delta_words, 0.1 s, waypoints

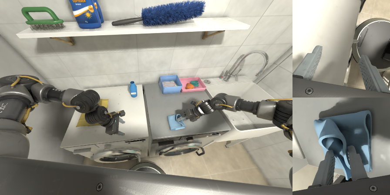R 252 661 337, -59 81 -2, 80 59 9, 24. L -146 582 244, 37 93 10, 11 7 -99, 64. Base. Head 5 50. Camera 1007, 0 77 64, 100 0 0

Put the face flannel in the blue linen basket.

R right 5 up 2 tipright 3 open 14 L right 0 tipaway 0 B500500500 E498500
